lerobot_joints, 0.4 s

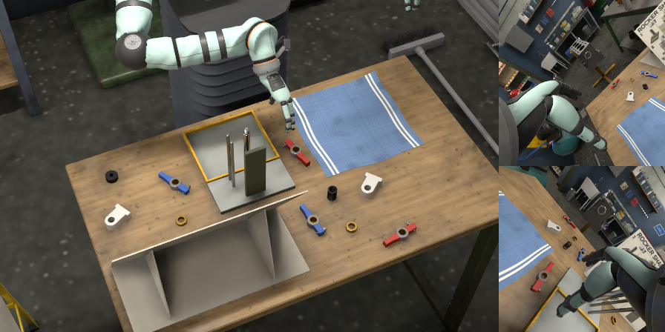R joints 64 36 -65 107 63 -102 108, 494 -49 143, 5 -2 -100, 100 5 5, 81, tips 13 -10 103, 18 89 104, 3 90 105. L joints 101 69 -64 97 115 -103 84, 522 213 450, 0 0 -100, -100 0 0, 81, tips 13 10 103, 18 -89 104, 3 -90 105. Torso joints 341. Base. Camera 1611 -590 1549, -56 23 -79, 39 92 -1
{"right_j1.pos": 63.8, "right_j2.pos": 35.7, "right_j3.pos": -65.2, "right_j4.pos": 106.5, "right_j5.pos": 63.2, "right_j6.pos": -102.4, "right_j7.pos": 108.4, "right_grip.pos": 100, "right_thumb_x.pos": 12.7, "right_thumb_y.pos": -10.4, "right_thumb_z.pos": 103.3, "right_index_x.pos": 17.8, "right_index_y.pos": 89.1, "right_index_z.pos": 104.2, "right_middle_x.pos": 3.4, "right_middle_y.pos": 89.6, "right_middle_z.pos": 105.2, "left_j1.pos": 101.0, "left_j2.pos": 69.1, "left_j3.pos": -64.0, "left_j4.pos": 97.2, "left_j5.pos": 114.8, "left_j6.pos": -103.1, "left_j7.pos": 83.7, "left_grip.pos": 100, "left_thumb_x.pos": 12.8, "left_thumb_y.pos": 10.3, "left_thumb_z.pos": 103.3, "left_index_x.pos": 17.8, "left_index_y.pos": -89.0, "left_index_z.pos": 104.3, "left_middle_x.pos": 3.4, "left_middle_y.pos": -89.5, "left_middle_z.pos": 105.2, "t1.pos": 340.6, "forward.pos": 0.0, "left.pos": 0.0, "turn_left.pos": 0.0}

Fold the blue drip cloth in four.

{"right_j1.pos": 63.3, "right_j2.pos": 34.8, "right_j3.pos": -64.9, "right_j4.pos": 106.5, "right_j5.pos": 66.9, "right_j6.pos": -106.0, "right_j7.pos": 113.3, "right_grip.pos": 100, "right_thumb_x.pos": 12.6, "right_thumb_y.pos": -10.2, "right_thumb_z.pos": 103.3, "right_index_x.pos": 17.8, "right_index_y.pos": 89.0, "right_index_z.pos": 104.3, "right_middle_x.pos": 3.4, "right_middle_y.pos": 89.4, "right_middle_z.pos": 105.3, "left_j1.pos": 101.1, "left_j2.pos": 69.1, "left_j3.pos": -64.0, "left_j4.pos": 97.1, "left_j5.pos": 114.8, "left_j6.pos": -103.1, "left_j7.pos": 83.7, "left_grip.pos": 100, "left_thumb_x.pos": 12.8, "left_thumb_y.pos": 10.3, "left_thumb_z.pos": 103.3, "left_index_x.pos": 17.8, "left_index_y.pos": -89.0, "left_index_z.pos": 104.3, "left_middle_x.pos": 3.4, "left_middle_y.pos": -89.5, "left_middle_z.pos": 105.2, "t1.pos": 340.5, "forward.pos": -0.2, "left.pos": 0.2, "turn_left.pos": 0.0}
